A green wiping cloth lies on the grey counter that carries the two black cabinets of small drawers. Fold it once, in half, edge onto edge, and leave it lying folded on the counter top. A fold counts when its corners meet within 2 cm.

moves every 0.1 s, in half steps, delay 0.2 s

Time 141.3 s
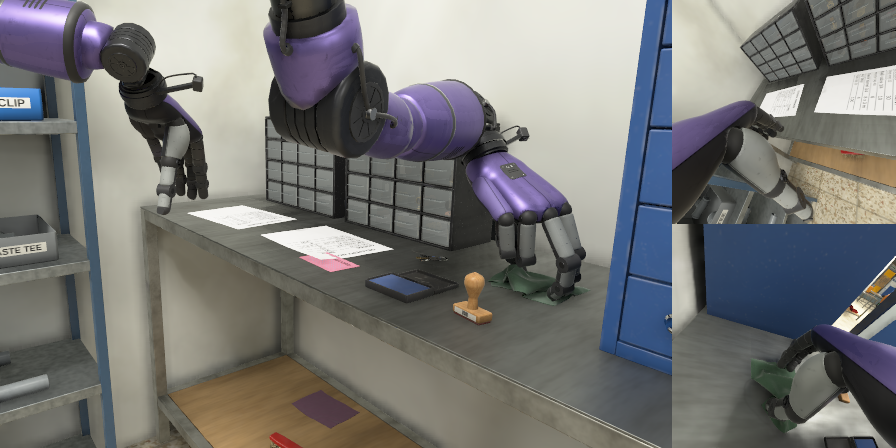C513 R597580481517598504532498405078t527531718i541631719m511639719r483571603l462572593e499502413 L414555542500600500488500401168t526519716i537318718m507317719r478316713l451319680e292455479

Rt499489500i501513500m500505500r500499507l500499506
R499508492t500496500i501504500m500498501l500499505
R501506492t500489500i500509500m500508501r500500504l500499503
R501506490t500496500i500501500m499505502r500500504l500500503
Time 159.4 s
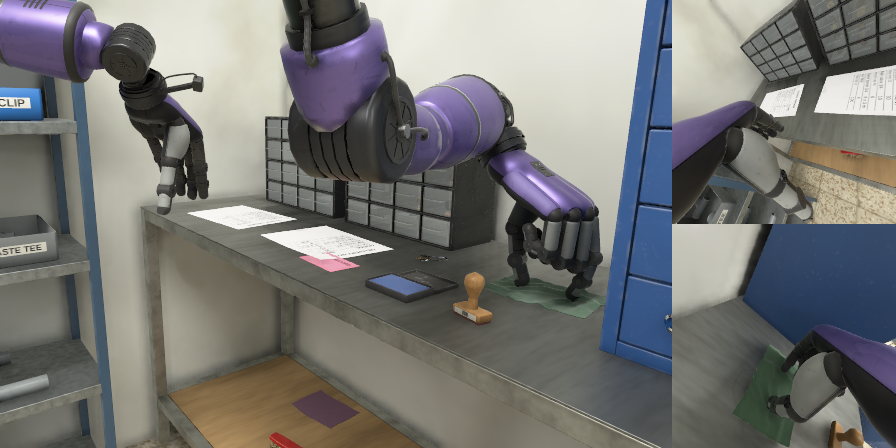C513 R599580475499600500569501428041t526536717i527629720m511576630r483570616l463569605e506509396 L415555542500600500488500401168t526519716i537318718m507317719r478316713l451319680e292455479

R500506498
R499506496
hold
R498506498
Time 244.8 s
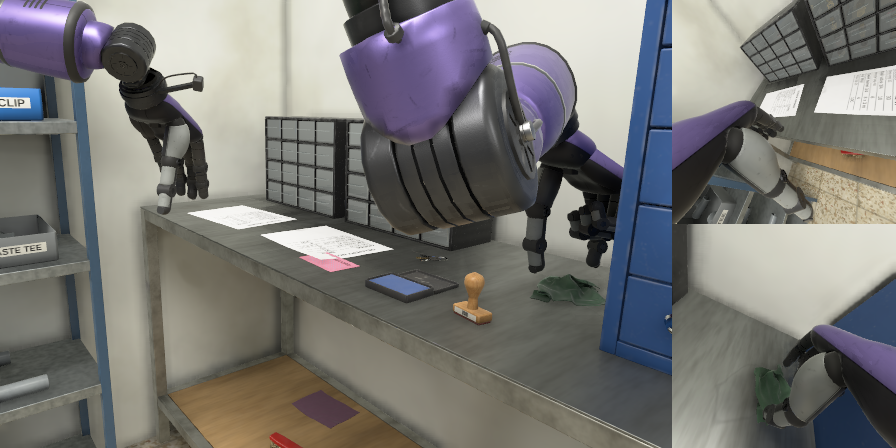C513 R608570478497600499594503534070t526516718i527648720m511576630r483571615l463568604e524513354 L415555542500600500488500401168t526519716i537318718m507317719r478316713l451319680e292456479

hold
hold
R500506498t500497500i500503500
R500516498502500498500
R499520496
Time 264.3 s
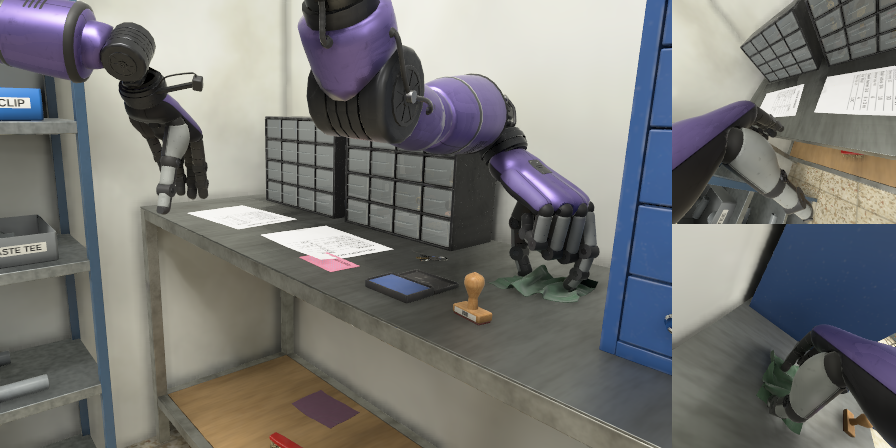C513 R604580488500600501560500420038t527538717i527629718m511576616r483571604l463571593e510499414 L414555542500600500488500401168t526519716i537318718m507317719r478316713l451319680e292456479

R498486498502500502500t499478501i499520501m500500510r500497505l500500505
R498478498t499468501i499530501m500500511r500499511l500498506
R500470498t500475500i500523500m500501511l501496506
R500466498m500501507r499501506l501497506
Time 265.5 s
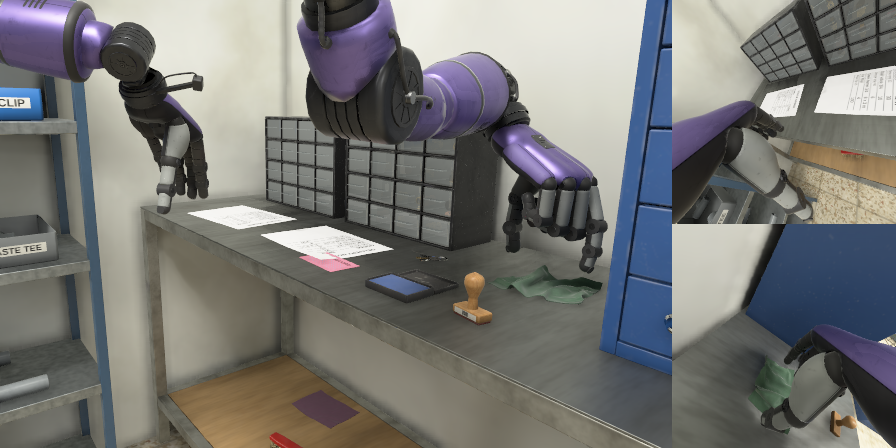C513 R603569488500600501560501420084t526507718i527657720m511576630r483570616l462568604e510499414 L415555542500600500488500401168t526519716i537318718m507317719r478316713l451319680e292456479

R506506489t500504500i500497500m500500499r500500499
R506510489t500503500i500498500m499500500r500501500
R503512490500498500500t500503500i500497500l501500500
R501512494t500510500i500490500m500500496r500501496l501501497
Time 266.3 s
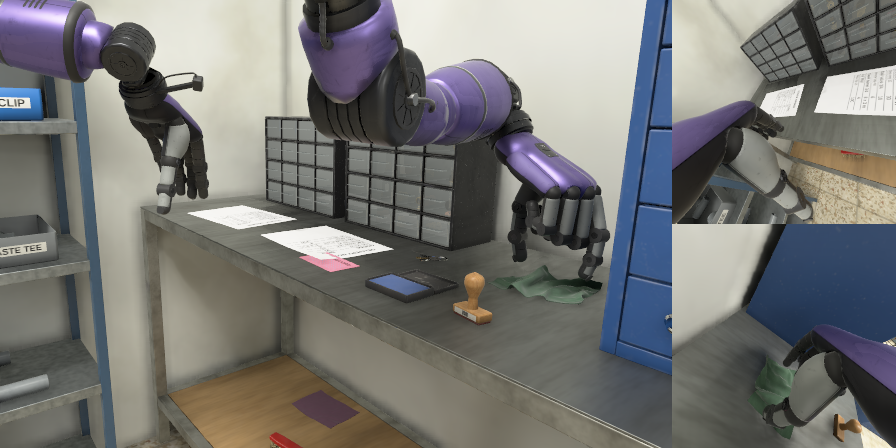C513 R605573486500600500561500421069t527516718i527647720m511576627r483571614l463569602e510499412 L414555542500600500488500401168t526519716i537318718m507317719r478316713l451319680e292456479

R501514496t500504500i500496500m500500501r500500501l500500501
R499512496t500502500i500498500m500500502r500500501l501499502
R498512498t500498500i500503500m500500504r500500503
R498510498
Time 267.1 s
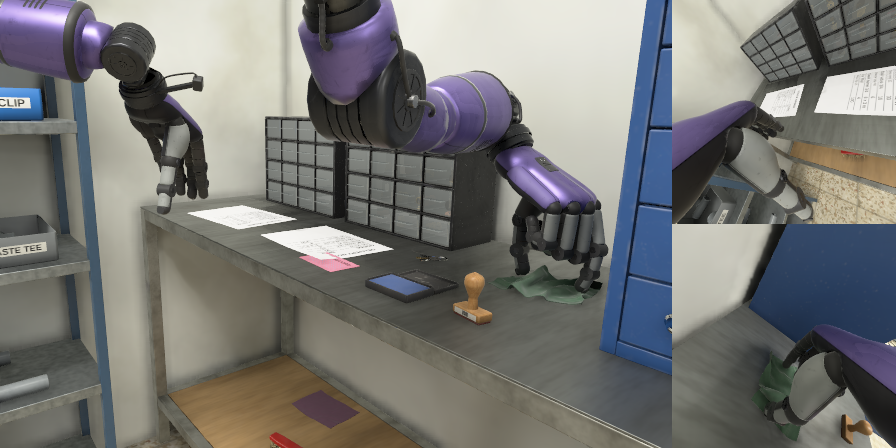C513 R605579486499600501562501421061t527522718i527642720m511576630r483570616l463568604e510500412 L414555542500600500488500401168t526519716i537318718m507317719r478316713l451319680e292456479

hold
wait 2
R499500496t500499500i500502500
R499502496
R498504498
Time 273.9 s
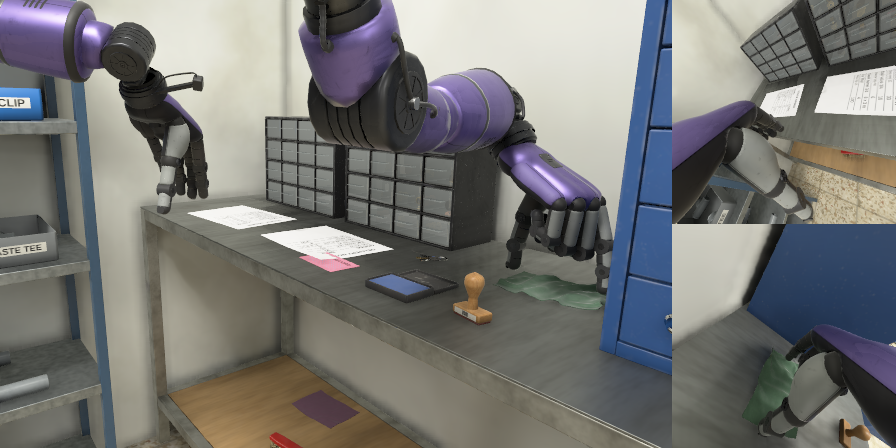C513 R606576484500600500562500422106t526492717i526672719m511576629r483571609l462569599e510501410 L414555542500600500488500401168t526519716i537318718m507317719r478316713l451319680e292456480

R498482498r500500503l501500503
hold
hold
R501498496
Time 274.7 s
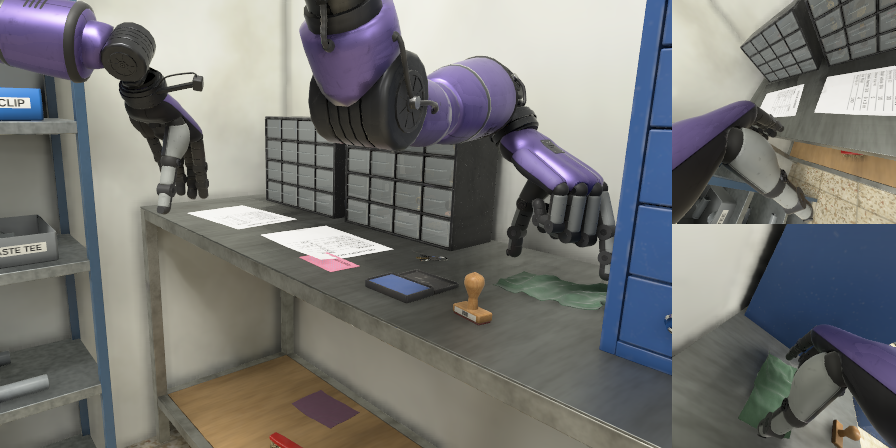C513 R606571484500600500562500422107t526491717i526673719m511576630r483571615l463568604e511500411 L414555542500600500488500401168t526519716i537318718m507317719r478316713l451319680e292456479

R502498498500496500500m500500501l500500501
R502498498502494500500t500502499i500498499l500500501
R502498498502494500500t500502500i500496500
R503500496502494500500t500503500i500495500
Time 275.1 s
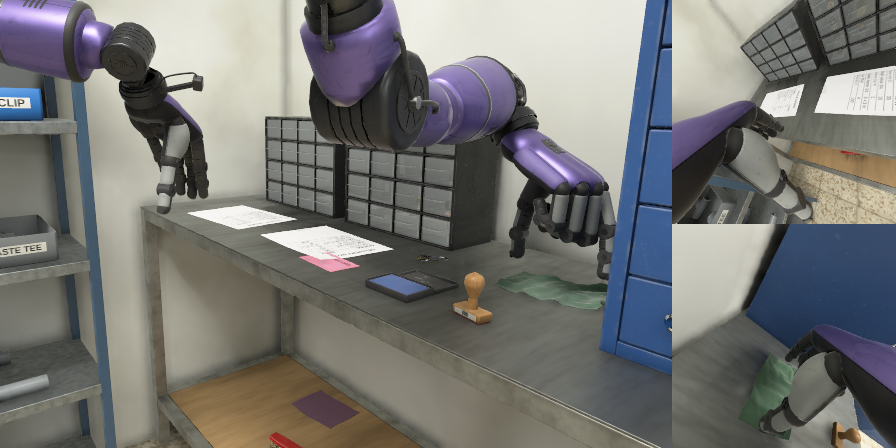C513 R607571484500600499564500423097t526498718i526667720m511576629r483570615l463568604e511501410 L414555542500600500488500401168t526519716i537318718m507317719r478316713l451319680e292456479

R504500499500494500500t500502500i500498500
R504500499500494500500t500507501i500493501m500500497r500501498l501500497
R504496499500494500500t500503500i500495500m499500500r499500500l501500500
R503498496502494500500t500502500m500500501
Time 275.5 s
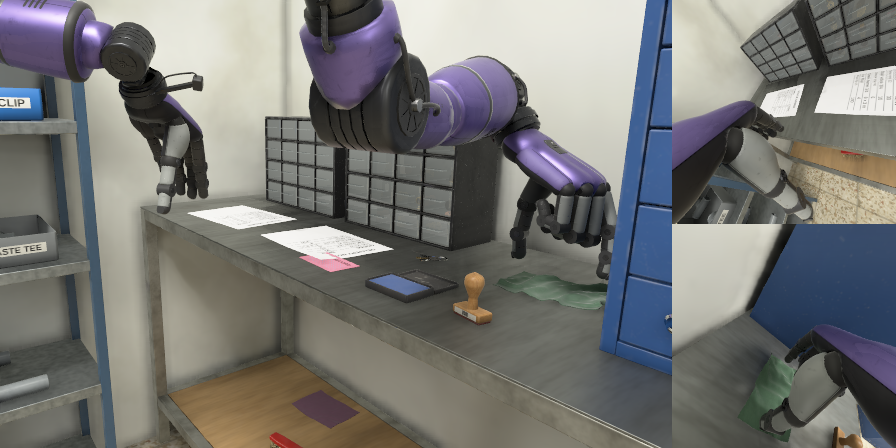C513 R608571484499600500568500426091t526501718i526662719m511576630r483570615l462568604e511502408 L414555542500600500488500401168t526519716i537318718m507317719r478316713l451319680e292456479

R503498496502494500500t500500499i500498499
R502498498502494500500t500507500i500496500r500500501
R502498498500494500500t500503500i500495500
R502500498500494500500t500504500i500494500
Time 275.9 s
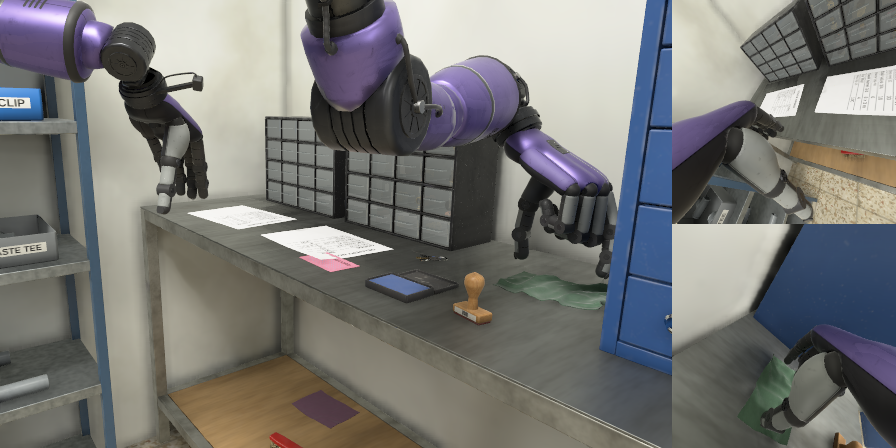C513 R608571484499600500571501430085t526505718i526656719m511576630r482570615l463568604e511502407 L414555542500600500488500401168t526519716i537318718m507317719r478316713l451319680e292456479

R502500498t500503500
R502500498502496500500t500508500i500495500
R502498498502494500500t500505500i500493500m500500498r500500498l500500498
R502500498500492500500t500499499i500498500m499500500r500501500l501500500
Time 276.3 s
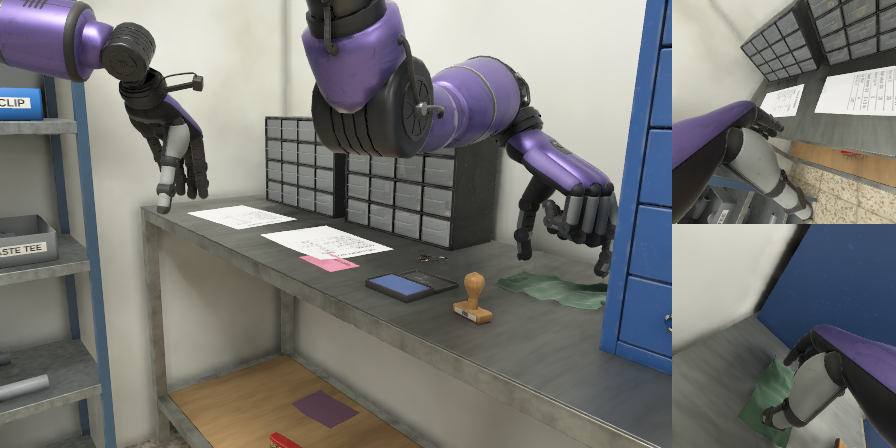C513 R609571484499600500574501433075t526511718i526649719m511576630r482570616l463568604e512503405 L414555542500600500488500401168t526519716i537318718m507317719r478316713l451319680e292456479

R502498498500494498500t500503499i500497500
R502500498500494498500t500504500i500496500m500500501r500500501l500500501
R502500498502494500500t500506500
R503500496502494500500t500506500i500495500
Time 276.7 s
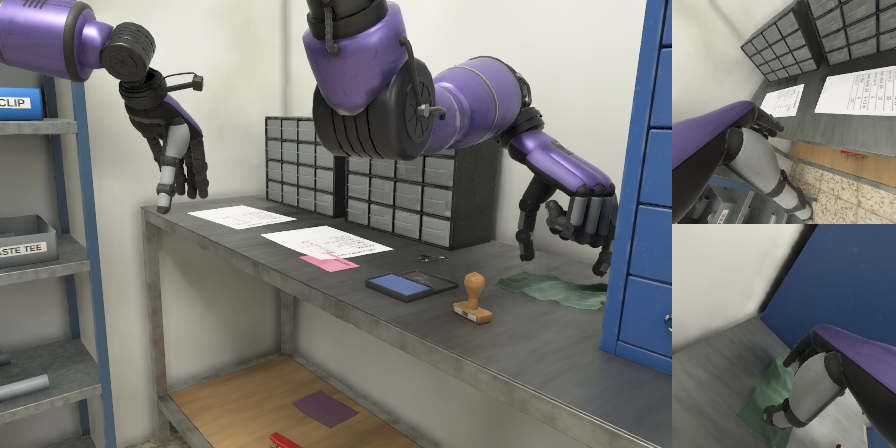C513 R610571485499600500577501436070t526515717i526645719m510576630r483571615l463568604e512504404 L414555542500600500488500401168t526519716i537318718m507317719r478316713l451319680e292456479

R505500497500494500500t500505500l501500500
R502502498500494500500t500505500i500495500
R502500500502494500500t500504500i500496500
R502500498502494500500t500504500i500495500
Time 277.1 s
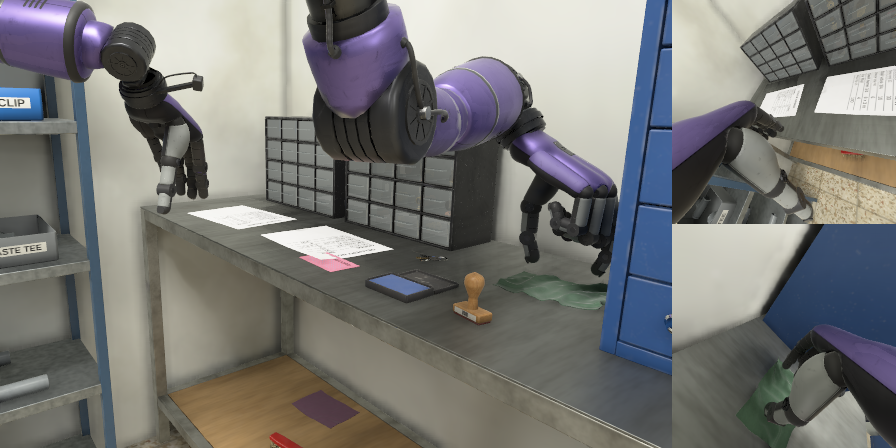C513 R611572485499600500580501440058t526523717i526638719m511576630r483570616l463568605e513505402 L414555542500600500488500401168t526519716i537318718m507317719r478316713l451319680e292456479

Rt500504500i500496500
R503500496500496500500t500504500i500495500
R502502498500494500500t500504500
R500502498500492500500t500504500i500495500
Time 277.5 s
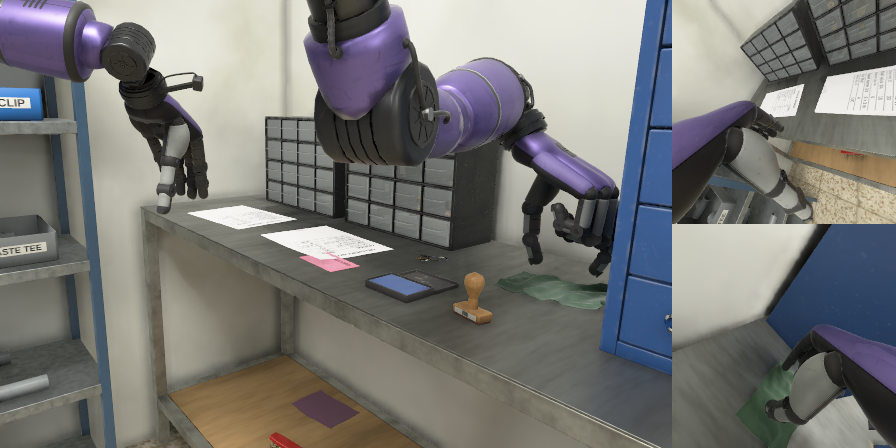C513 R611572485498600501582502443050t527528717i526633719m511576630r483570616l463568605e513505400 L414555542500600500488500401168t526519716i537318718m507317719r478316713l451319680e292456479

R501502496502494500500t500504500
R501502496502496500500t500504500i500495500
R501502496t500505500i500496500
R500502498500498498500t500506500i500495500
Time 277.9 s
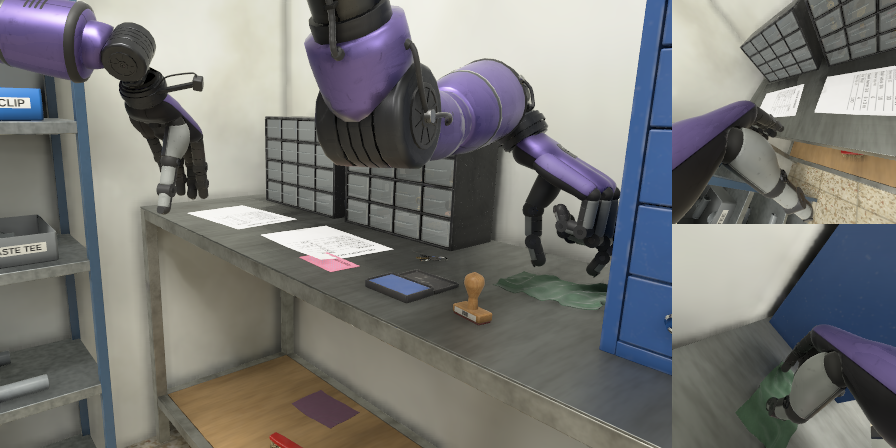C513 R612573485498600500585502447043t527532717i527628719m511576630r483570616l463568605e513506399 L414555542500600500488500401168t526519716i537318718m507317719r478316713l451319680e292456479

Rt500507500i500495500
R500502498t500507500
Rt500507500i499495500
R500500498t500506499i500495499m500500499r500500499l500500499
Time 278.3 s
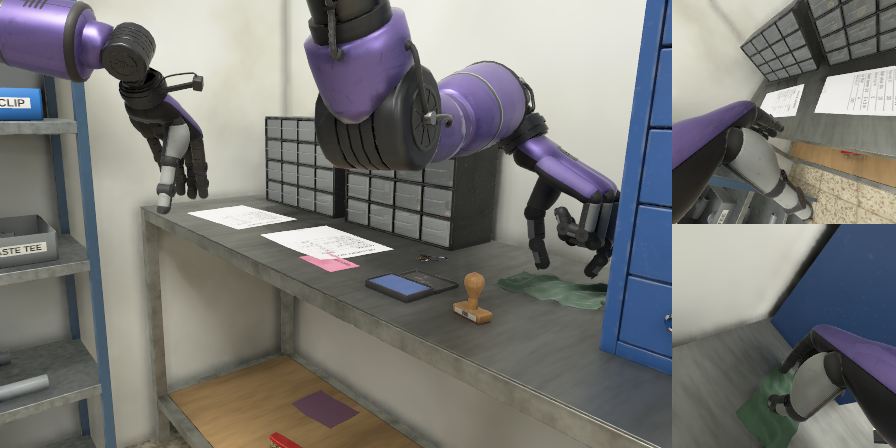C513 R612574485499600500586501449032t527540717i527622719m511576630r483570616l463568605e513506398 L414555542500600500488500401168t526519716i537318718m507317719r478316713l451319680e292456479

Rt500502500i500498500m500501500r500500499l501500500
Rt500501500i500498500
Rt500505499i500494499m500500497r500501497l500501497
R498500498t500499500i499499500m500500501r500500501l500501500
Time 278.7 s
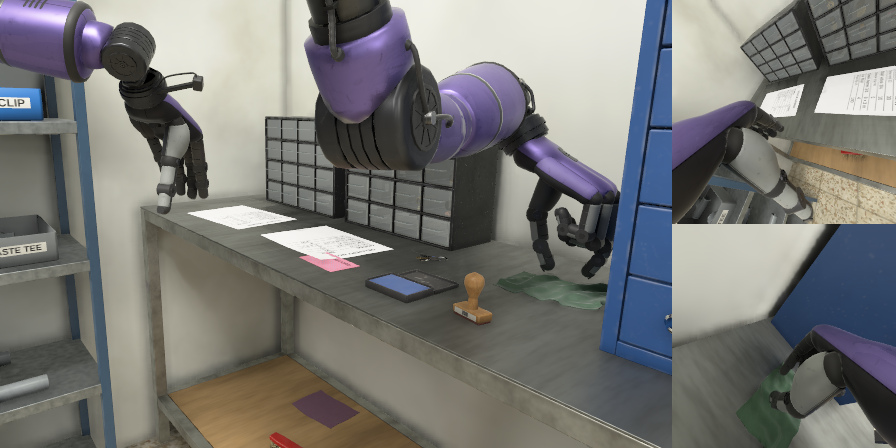C513 R612574485499600501586501448025t526546717i527619719m511576629r483570615l463568604e513506398 L414555542500600500488500401168t526519716i537318718m507317719r478316713l451319680e292456479

Rt500504499i500495499m500500498r500500499l500500499
Rt500498501i500501500m500500502r500500502l501499502
Rt500503500i500496499m500500499r500500498l501500499
Rt500497501i499503501m500500502r500500501l500500501
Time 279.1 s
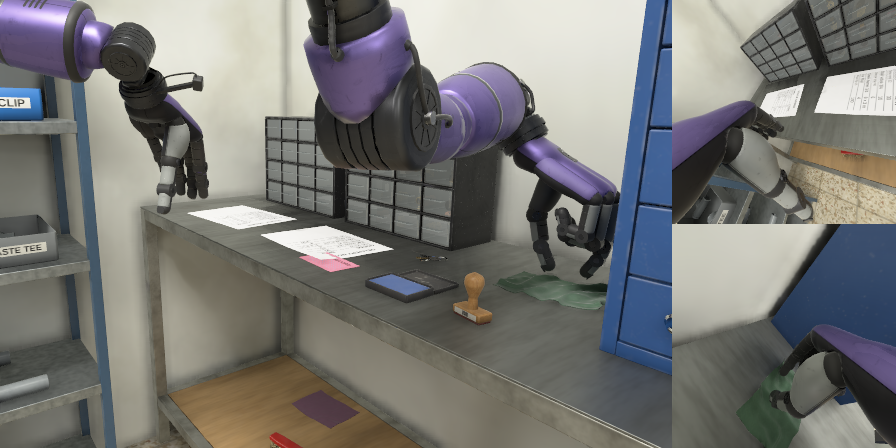C513 R612574485499600501586501448021t526548717i527615719m511576628r483570615l463568604e513506398 L414555542500600500488500401168t526519716i537318718m507317719r478316713l451319680e292456479

Rl500500501
hold
R500504498t500499500
R498512498m499500501
R498516498
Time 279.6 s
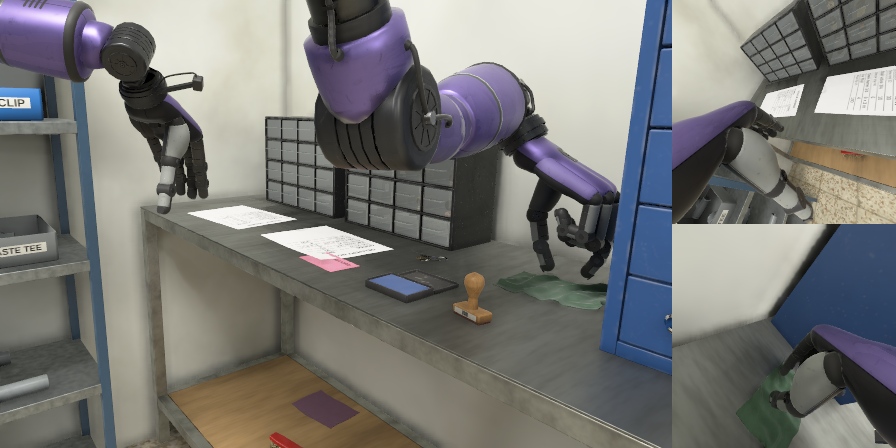C513 R612574485499600501586501448024t526546718i527618720m511576629r483570615l463568604e513506398 L414555542500600500488500401168t526519716i537318718m507317719r478316713l451319680e292456479

R498516498502500500500i500499500
R499512496
R499508496
R500504498
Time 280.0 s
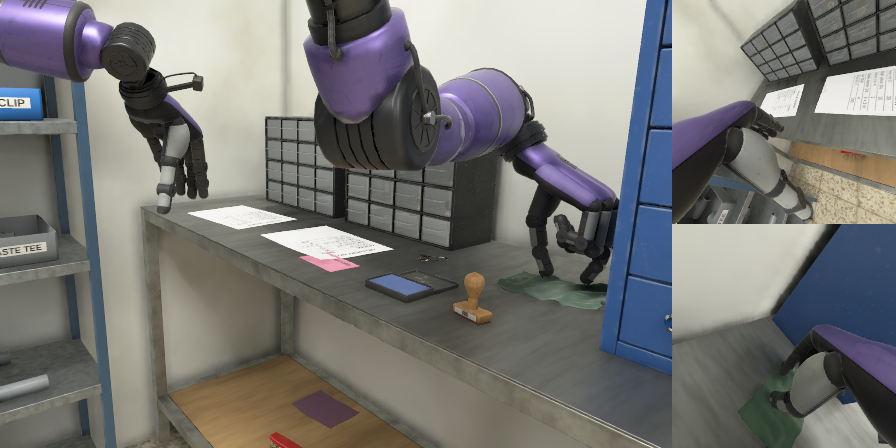C513 R612578485499600501586502448024t526546717i527618720m511576630r483570615l463568604e513506398 L414555542500600500488500401168t526519716i537318718m507317719r478316713l451319680e292456479

hold
hold
hold
Rt500499500i499501499
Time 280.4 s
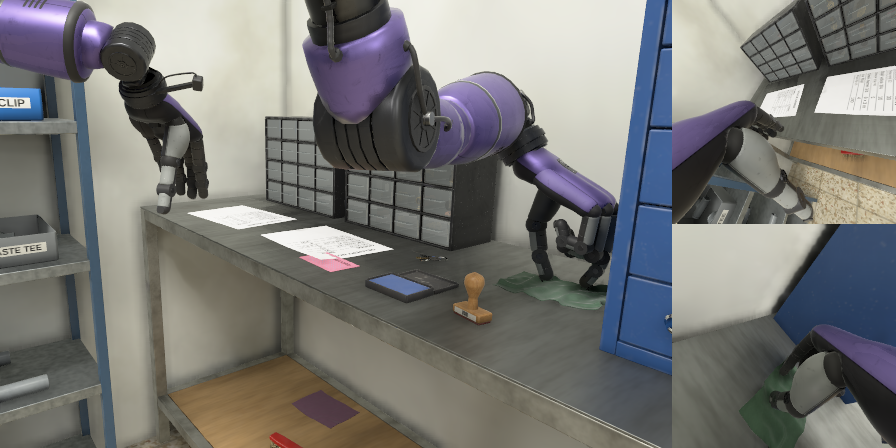C513 R612579485499600501586502449024t526546717i527618720m511576630r483570615l463568604e513507398 L414555542500600500488500401168t526519716i537318718m507317719r478316713l451319680e292456479

R498500498
R498502498t500499500i499501500
R498504498
hold
R498502498
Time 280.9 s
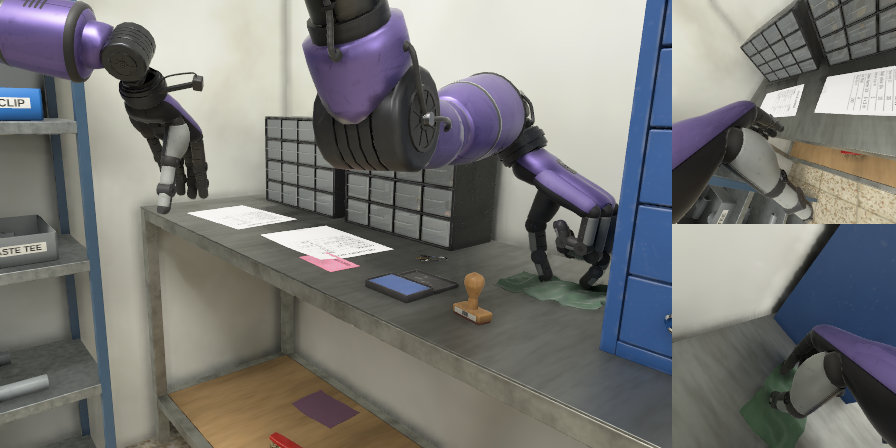C513 R612580485499600501586502449025t526545717i527618719m511576630r483570615l463568604e512507398 L414555542500600500488500401168t526519716i537318718m507317719r478316713l451319680e292456479

Rt500499500i500501500
R501502496
R501504494t500497500i499503500
R503504494i499505500
R503504494i499506500
R505504493t500497500i499510500
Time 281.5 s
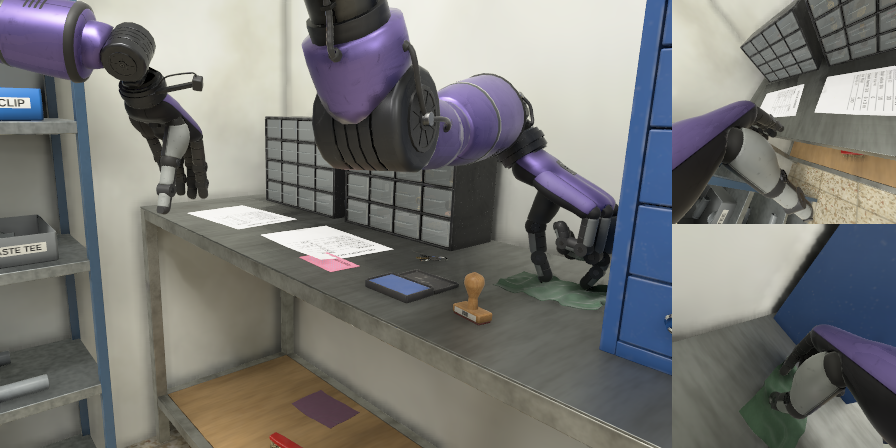C513 R612580485499600501586501448026t526544717i527618719m511576630r483570615l463568604e512507398 L414555542500600500488500401168t526519716i537318718m507317719r478316713l451319680e292456479

R505504493i499509501
R505504493t501496500i499511501
R505504495t501496500i499510501
R505506493500498502500t500496500i499511501
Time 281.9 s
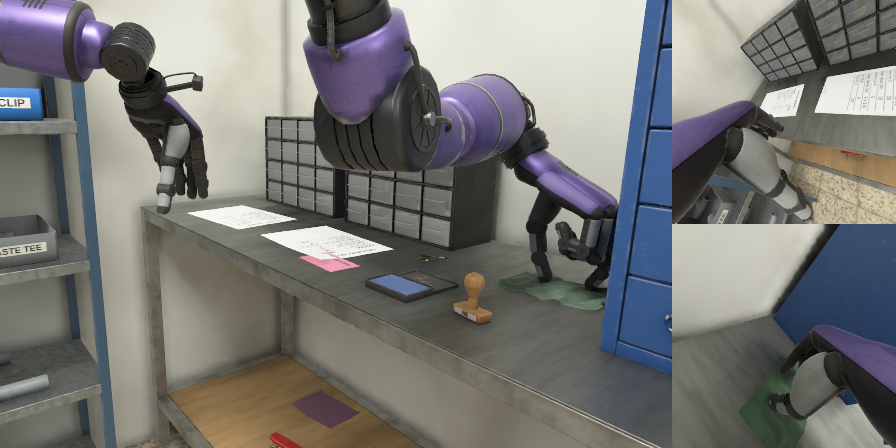C513 R613580484499600501586501449033t526540717i527623719m511576630r483570615l463568604e513507397 L414555542500600500488500401168t526519716i537318718m507317719r478316713l451319680e292456479

R505506493t500497500i499510501
R505506493t500496500i499511500
R505506493t500497500i499509500
R505506493t499496500i499509500
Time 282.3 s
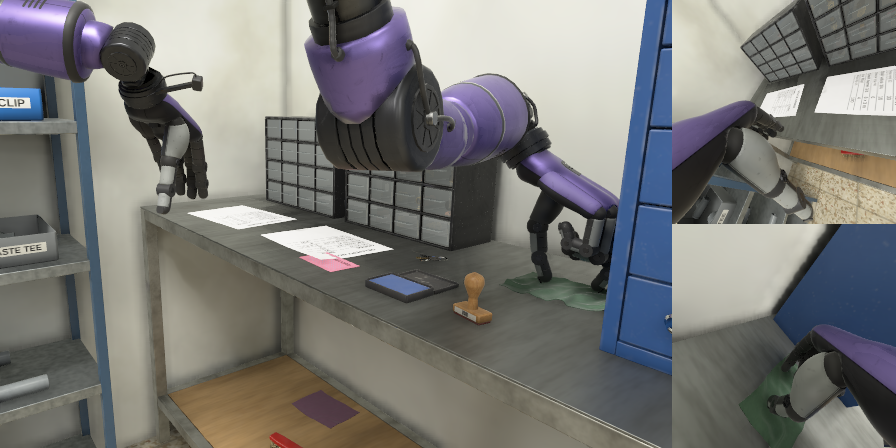C513 R614580484499600501586501449041t526536717i526630719m511576630r483570615l463568604e514507397 L414555542500600500488500401168t526519716i537318718m507317719r478316713l451319680e292456479

R505504493t500497500
R505506493t500496500i500508501
R505506493500500500500t500496500
R505506493t500496500i500506500
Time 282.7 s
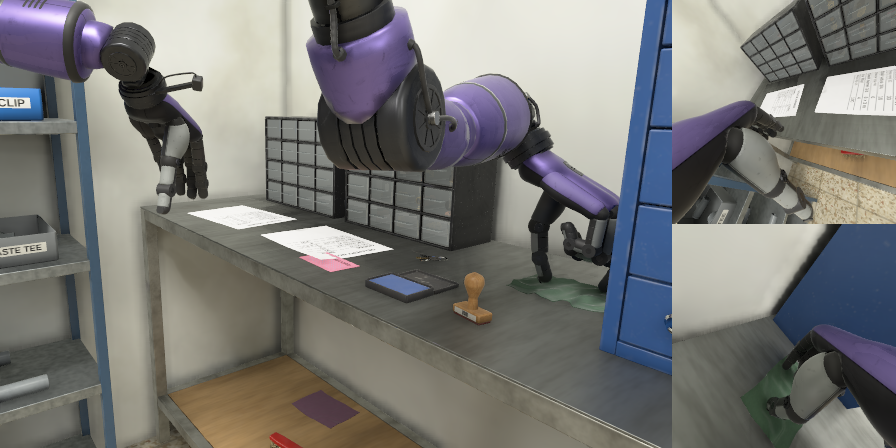C513 R615580483499600501586501449049t526532717i526638719m510576630r483570615l463568604e514507397 L414555542500600500488500401168t526519716i537318718m507317719r478316713l451319680e292456479

R505506493t500495500i500506500
R505506493t500495500
R505506493t500494500i501505500
R503506492t500495500
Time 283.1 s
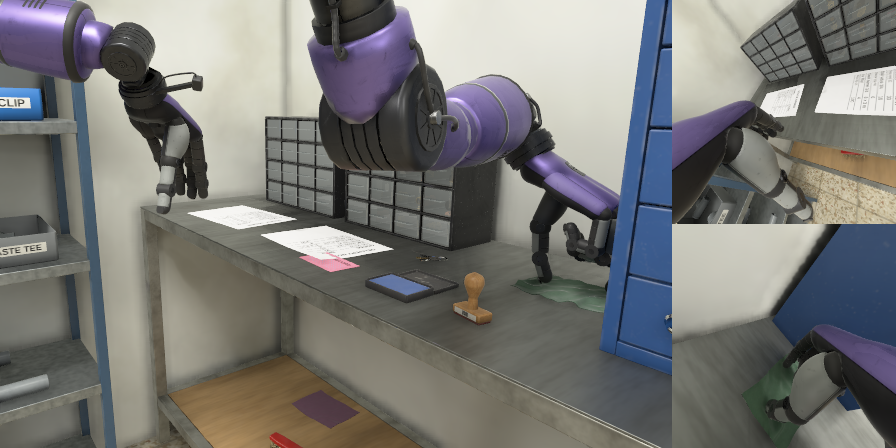C513 R616580483500600500586500449057t526527717i526643719m510576630r483570615l463568604e514507396 L414555542500600500488500401168t526519716i537318718m507317719r478316713l451319680e292456479

R505506493t500493500i501506500
Rt500494500
R503508492t500493500i500506500
R503508494t500494500
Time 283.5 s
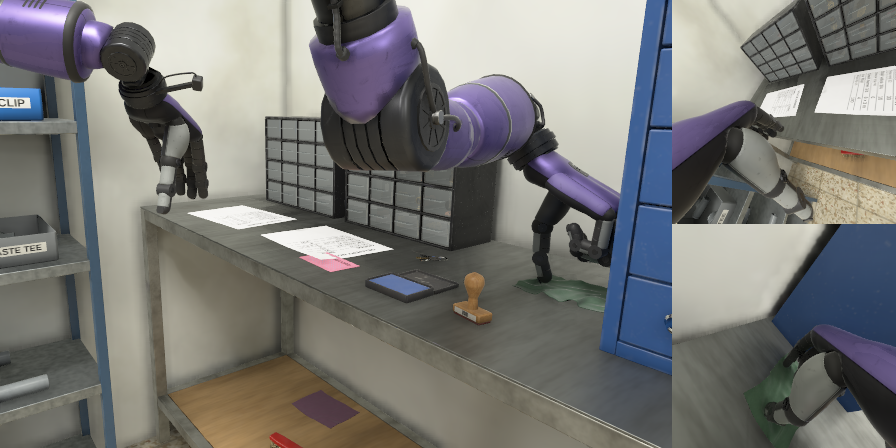C513 R617580482500600500586500449065t526520717i527646719m510576630r483570615l463568604e515506396 L414555542500600500488500401168t526519716i537318718m507317719r478316713l451319680e292456479

R505506493t500494500i499507500
R505506493t500494500i499507500
Rt500498500
R501506494i500504500
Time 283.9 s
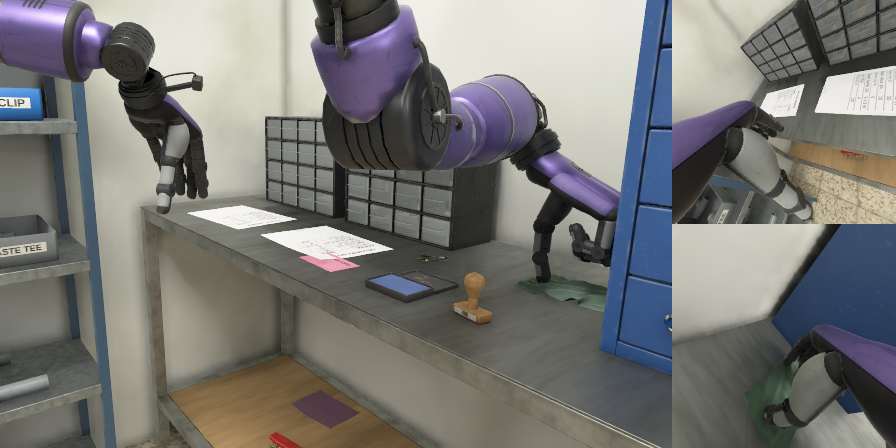C513 R618580482500600500586500449072t526514717i526649719m510576630r483570615l463568604e516506396 L414555542500600500488500401168t526519716i537318718m507317719r478316713l451319680e292456479

Rt501505500i501497500m500500498r500500499l501500499
Rt501509500i501492500m501500495r500501495l501501496
Rt501511500i501489500m501499494r500500495l501501495
R499498496500500500500t500508500m500500495
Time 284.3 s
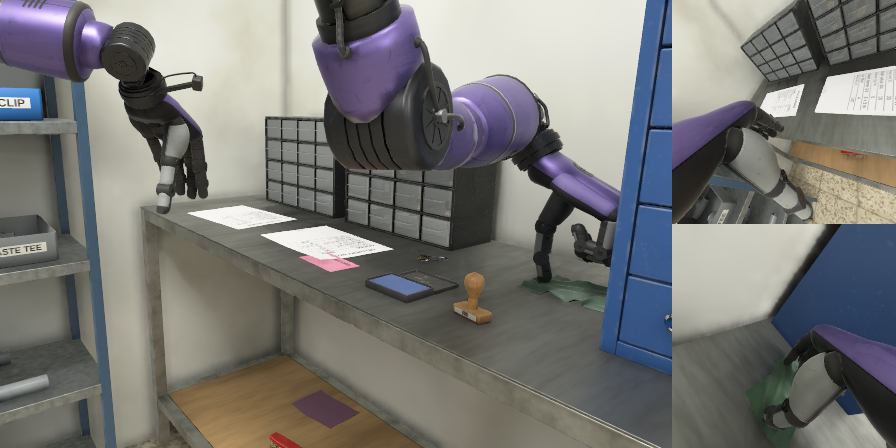C513 R619580481500600500586500449070t527516717i526649719m511576628r483571614l463569603e516506396 L414555542500600500488500401168t526519716i537318718m507317719r478316713l451319680e292456479

R498496498t500503500i500495500m500500498r500500498
R498492498500498502500t500495500i500504500m500500502r500500502l501499502
R499482496t499490500i499509500m500500506r500500504l500500503
R499472496502500502500t499490500i499509500m500501506l500499503
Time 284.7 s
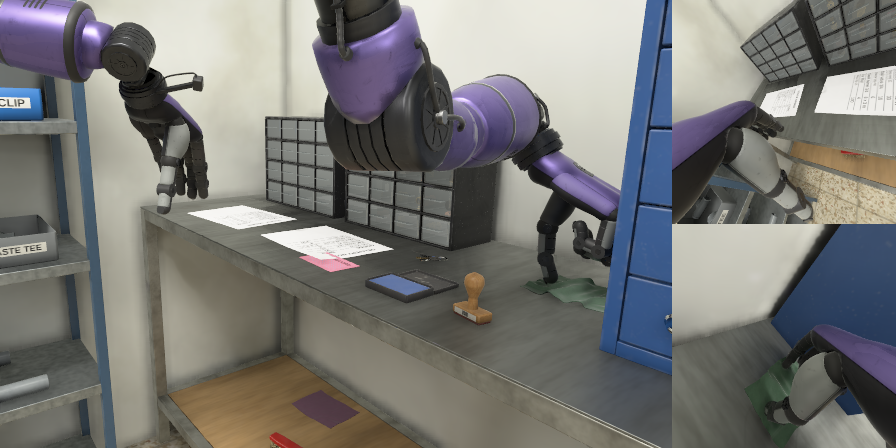C513 R619580481500600500586500450060t527522717i527642719m511576624r483570611l463569600e516506396 L414555542500600500488500401168t526519716i537318718m507317719r478316713l451319680e292456479

R500468498i500505500r499500503l500499503
R498468498t500498500
R498470498
R500476498
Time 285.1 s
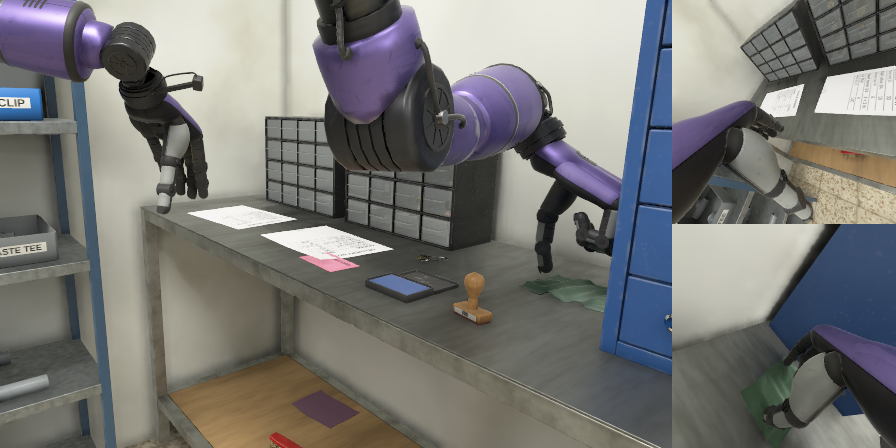C513 R619574481499600501586501450075t526513717i526651719m511576630r482570615l463568604e516507395 L414555542500600500488500401168t526519716i537318718m507317719r478316713l451319680e292456479

R500486498
hold
R498498498
hold
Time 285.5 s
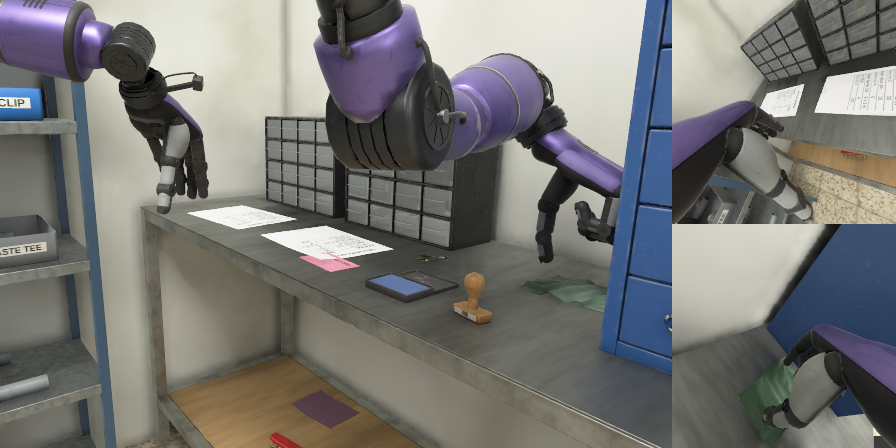C513 R619570481499600501586501450075t526513717i526651719m511577630r482570615l463568604e516506396 L414554542500600500488500401168t526519716i537318718m507317719r478316713l451319680e292456479

hold
hold
R493500493t500502500i500499500
R485502490t500506500i500495500m500500499r500501499l501501499
R480506487t500504500i500496500m499500500r500501500l501500500
